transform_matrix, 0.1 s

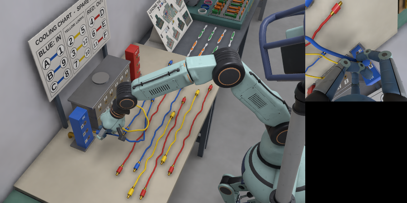R 595 280 1018, 39 15 -91, 85 32 42, 16, tips 0 28 101, 10 3 128, -9 2 128. Base. Camera 89 896 2014, 30 -63 -72, -91 -42 -1
matrix: -0.354 0.852 0.386 0.595 0.935 0.319 0.153 0.280 0.007 0.415 -0.910 1.018; gripper: 0.016; thumb: 0.000 0.028 0.101; index: 0.010 0.003 0.128; middle: -0.009 0.002 0.128
base: 0.000 0.000 0.000

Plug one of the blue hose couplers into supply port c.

matrix: -0.143 0.911 0.387 0.605 0.990 0.131 0.058 0.265 0.002 0.392 -0.920 0.987; gripper: 0.013; index: -0.008 0.002 0.116; middle: 0.008 0.002 0.116
